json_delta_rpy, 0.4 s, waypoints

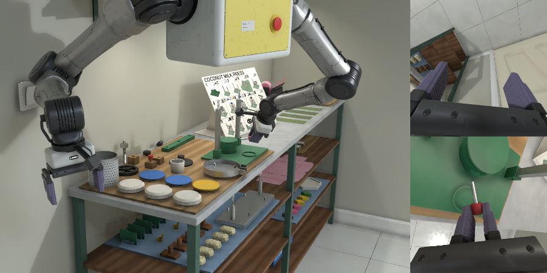R 313 -539 95, 53 -13 -84, 63 -60 49, 17. L 56 447 228, -1 -9 -100, 30 95 -9, 94. Base. Camera -874 1055 668, 65 -71 -28, -74 -67 2

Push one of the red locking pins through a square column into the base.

{"right": {"position": {"x": 29.3, "y": -64.9, "z": -34.7}, "rotation": {"roll": 19.7, "pitch": 7.4, "yaw": -17.4}, "grip": 0.10}, "left": {"position": {"x": 0.1, "y": 0.0, "z": -0.5}}, "base": {"forward": 0.0, "left": -0.1, "turn_left": 0.0}}
